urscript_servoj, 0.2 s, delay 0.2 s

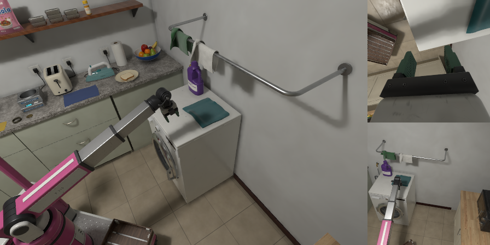R joints -51 108 198 204 -1 -98 -85, 530 715 1021, 11 11 -99, 70 70 16, 64. Camera 915 -167 1860, -24 69 -68, 96 25 -9
servoj([-0.8825, 1.8766, 0.198, 0.204, -0.0125, -1.7190, -1.4810])
rq_move(82)

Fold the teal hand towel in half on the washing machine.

halt
